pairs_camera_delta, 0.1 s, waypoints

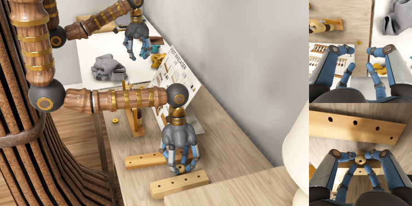R 96 233 1053, 7 92 39, 87 13 -47, 44, tips 0 -32 179, 32 0 178, 0 32 179, -32 0 179. L -87 -257 1489, 1 83 56, -87 -26 41, 59, tips 0 39 179, 39 1 179, 0 -39 179, -39 0 179. Base. Camera 836, -2 -83 -56

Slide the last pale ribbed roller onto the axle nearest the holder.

R: position x=+0 y=+10 z=+7 rotation rx=+0.0 ry=-0.6 rz=-0.3 grip=-1 index index_x=+0 index_y=+0 index_z=+0 middle middle_x=+0 middle_y=+0 middle_z=+0 ring ring_x=+0 ring_y=+0 ring_z=+0 | L: position x=-1 y=+1 z=+0 rotation rx=-0.2 ry=-0.1 rz=+0.0 grip=-1 thumb thumb_x=+0 thumb_y=+0 thumb_z=+0 index index_x=+0 index_y=+0 index_z=+0 middle middle_x=+0 middle_y=+0 middle_z=+0 ring ring_x=+0 ring_y=+0 ring_z=+0 | base forward=+0 left=+0 turn_left=+0.0
